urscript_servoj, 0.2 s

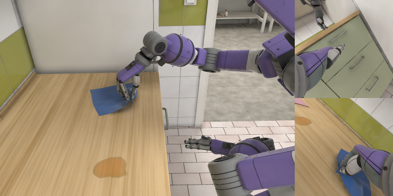R joints 91 51 -37 97 62 -79 14, 613 -258 918, 3 1 -100, 95 30 4, 0, tips 14 37 125, 22 51 126, 4 50 126, -12 47 122. L joints 93 -11 -131 110 -9 -105 118, 312 -166 682, 43 -18 -88, -82 33 -47, 28, tips 55 -104 75, 26 -140 101, 5 -154 102, -18 -145 97. Torso joints 315. Camera 538 534 1418, 0 -84 -54, -100 1 -2
servoj([1.5909, 0.8826, -0.6524, 1.6925, 1.0761, -1.3814, 0.2366]) # right
rq_move(255) # right
set_thumb([0.014, 0.037, 0.125]) # right
set_index([0.022, 0.051, 0.126]) # right
set_middle([0.004, 0.050, 0.126]) # right
set_ring([-0.012, 0.047, 0.122]) # right
servoj([1.6258, -0.1925, -2.2897, 1.9124, -0.1551, -1.8304, 2.0549]) # left
rq_move(180) # left
set_thumb([0.055, -0.104, 0.075]) # left
set_index([0.026, -0.140, 0.101]) # left
set_middle([0.005, -0.154, 0.102]) # left
set_ring([-0.018, -0.145, 0.097]) # left
set_torso([0.315])

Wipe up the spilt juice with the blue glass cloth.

servoj([1.5966, 0.8534, -0.6690, 1.7364, 0.9936, -1.4029, 0.3601]) # right
set_thumb([0.016, 0.052, 0.120]) # right
set_index([0.020, 0.042, 0.123]) # right
set_middle([0.004, 0.047, 0.124]) # right
rq_move(181) # left
set_index([0.026, -0.143, 0.097]) # left
set_ring([-0.018, -0.145, 0.098]) # left
